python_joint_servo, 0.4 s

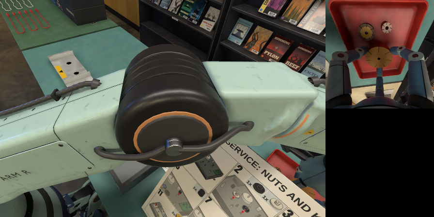R joints 41 51 49 8 64 -8, 517 -454 838, 11 -9 -99, 81 -56 14, 57, tips 0 -38 146, 30 18 146, -32 18 146. Torso joints 155. Base. Camera 138 -286 1295, 49 45 -75, 72 -69 6
arm.servo_j([0.712, 0.882, 0.858, 0.147, 1.112, -0.142])
arm.gripper.move(0.057)
arm.move_thumb(0.000, -0.038, 0.146)
arm.move_index(0.030, 0.018, 0.146)
arm.move_middle(-0.032, 0.018, 0.146)
torso.move(0.155)
base.move(0.000, 0.000, 0.000)

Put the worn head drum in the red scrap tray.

arm.servo_j([0.712, 0.884, 0.863, 0.147, 1.105, -0.144])
arm.gripper.move(0.042)
arm.move_thumb(0.000, -0.030, 0.144)
arm.move_index(0.023, 0.012, 0.144)
arm.move_middle(-0.022, 0.011, 0.142)
